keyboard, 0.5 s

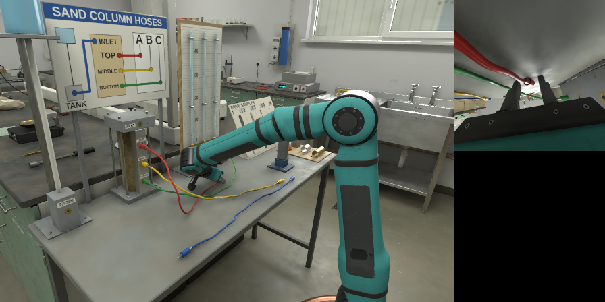R -15 535 1053, 43 64 63, -83 0 56, 36. Base. Camera 1371, 1 36 93, 100 -4 0

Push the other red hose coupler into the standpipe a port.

> x36
